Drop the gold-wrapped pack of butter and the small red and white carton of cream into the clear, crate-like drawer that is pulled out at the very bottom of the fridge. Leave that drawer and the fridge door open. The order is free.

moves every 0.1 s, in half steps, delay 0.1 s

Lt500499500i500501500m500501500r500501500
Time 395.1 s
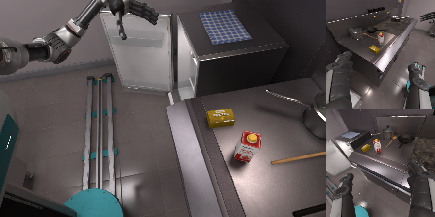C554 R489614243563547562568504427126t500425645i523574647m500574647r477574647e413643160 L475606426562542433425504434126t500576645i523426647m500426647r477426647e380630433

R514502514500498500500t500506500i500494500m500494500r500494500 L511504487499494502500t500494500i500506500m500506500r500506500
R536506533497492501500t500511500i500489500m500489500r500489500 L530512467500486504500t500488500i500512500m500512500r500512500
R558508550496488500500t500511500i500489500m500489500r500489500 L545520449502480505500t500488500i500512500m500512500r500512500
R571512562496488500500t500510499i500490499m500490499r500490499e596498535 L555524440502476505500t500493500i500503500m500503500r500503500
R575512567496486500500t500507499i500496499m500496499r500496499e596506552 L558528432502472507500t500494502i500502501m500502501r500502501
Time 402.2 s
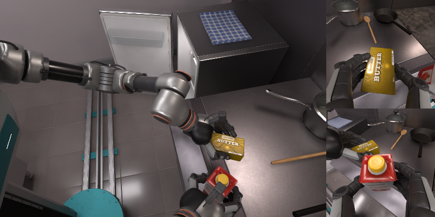C554 R529637287558559556569500428050t500463645i523530647m500531647r477531647e456646195 L543646321575564482477499403057t500537645i523469647m500463647r477462646e444636388

R490498487499504502500 L496498488
hold
hold
hold
B500502500
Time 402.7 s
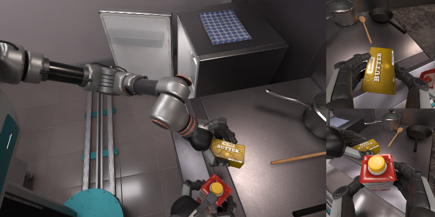C554 R526637283560560554566500425050t500463645i523530647m500531647r477531647e453647192 L542646317574564480475499403057t500537645i523469647m500463647r477462646e445636386

B500507500
B500514501
B500521501
R498498506 B500527502
B500533502
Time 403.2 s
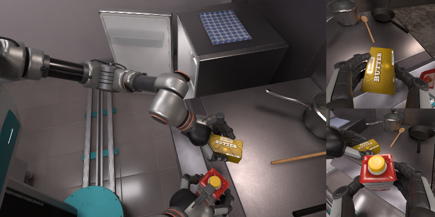C554 R525637289560559554567501425050t500463645i523530647m500531647r477531647e453647198 L541646322574564480475499403057t500537645i523469647m500463647r477462646e443636392

B500540502
B500545502
B500550502
B500555503
B500559503
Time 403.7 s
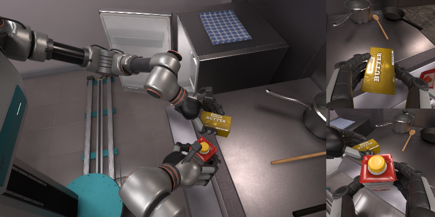C554 R521637313559559554567501426050t500463645i523530647m500531647r477531647e449647221 L537646346574564481476499403057t500537645i523469647m500463647r477462646e439636415

B501562503
B501565503
B501568504
B501569504
B501570504
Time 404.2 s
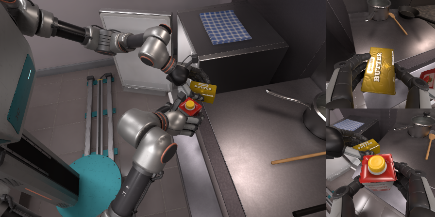C554 R515637349559559555568501427050t500463645i523530647m500531647r477531647e445647257 L530646383574564482477499403057t500537645i523469647m500463647r477462646e431636451

B502571504
B502571504
B502569503
B502567503
B502565503
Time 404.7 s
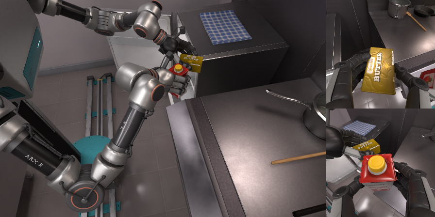C554 R508637391558560556569500428050t500463645i523530647m500531647r477531647e439647297 L523646425575564483478499402057t500537645i523469647m500463647r477462646e423636490

B502563503
B502560503
B502555503
B503550503
B503545503
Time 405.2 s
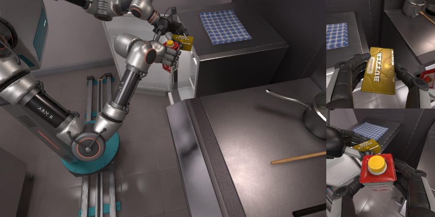C554 R502637427557560556570500429050t500463645i523530647m500531647r477531647e434647332 L516646461575564484479499402057t500537645i523469647m500463647r477462646e416636525

B501540502
B501534502
B502528501
B501522501
B501515501
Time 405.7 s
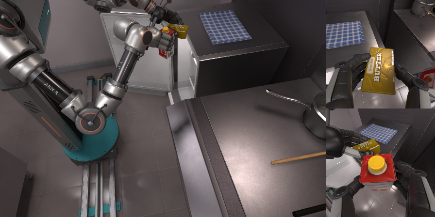C554 R498637449557560557571500429050t500463645i523530647m500531647r477531647e431647353 L512646483575564484480499402057t500537645i523469647m500463647r477462646e411636546

B501508501
hold
hold
hold
hold
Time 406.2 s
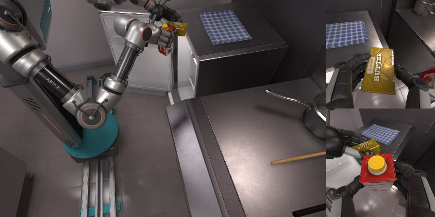C554 R498637453557560557571500429050t500463645i523530647m500531647r477531647e431647358 L512646487575564485480499402057t500537645i523469647m500463647r477462646e410636551

hold
hold
hold
hold
hold
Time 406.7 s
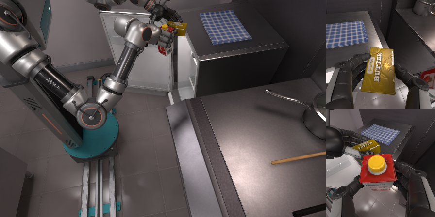C554 R498637453557560557571500429050t500463645i523530647m500531647r477531647e431647358 L512646487575564485480499402057t500537645i523469647m500463647r477462646e410636551

R498504499 L500504500
R498510499e500512500 L497510501e500512500
R498516499e504520501 L498516499e502522501
R500522500e504526501 L500522500e502526501
R500528500e502530501 L500528500e500530500
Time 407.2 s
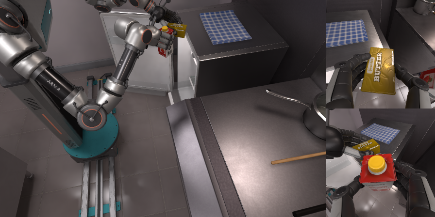C554 R497640453557560557571500429050t500463645i523530647m500531647r477531647e431649357 L512648487575564485480499402057t500537645i523469647m500463647r477462646e410639551

R498534499e500536500 L498536499e500536500
R498540499e500540500 L498540499e500540500
R500544500e498542499 L497544501e497542501
R500548500e496542499 L499548502e497544501
R498544499e498542499 L500544500i500513496e498542499
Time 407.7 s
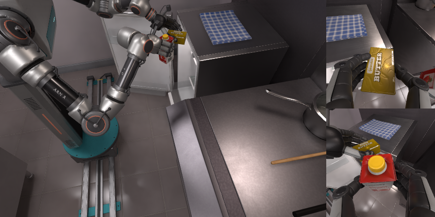C554 R498651453557560557571500429050t500463645i523530647m500531647r477531647e430659357 L512659487575564485481499402057t500537645i523469647m500463647r477462646e410649551

R498540499e498542499 L498540499e500542500
R498538499e500540500 L498538499e500540500
R498538499e500540500 L498538499e500540500
R498538499e500540500 L498538499e500540500
R498540499e500540500 L498540499e500540500
